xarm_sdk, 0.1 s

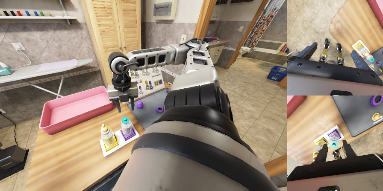R 290 -313 186, 0 1 -100, -77 -64 0, 48. L 401 43 304, 0 0 -100, 0 -100 0, 110. Base. Head -63 39. Camera 79 -76 507, 36 -70 -62, -89 -45 0
right.set_servo_cartesian([290.1, -312.7, 186.4, -179.8, 0.3, -50.1])
right.set_gripper_position(374)
left.set_servo_cartesian([401.1, 43.2, 304.4, 179.9, -0.1, 0.1])
left.set_gripper_position(850)
base.move(0.0, 0.0, 0.0)
head.move(-63.0, 38.6)

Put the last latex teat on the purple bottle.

right.set_servo_cartesian([266.7, -352.5, 165.4, -180.2, 0.0, -50.1])
left.set_servo_cartesian([401.1, 43.1, 304.4, 180.0, -0.1, 0.1])
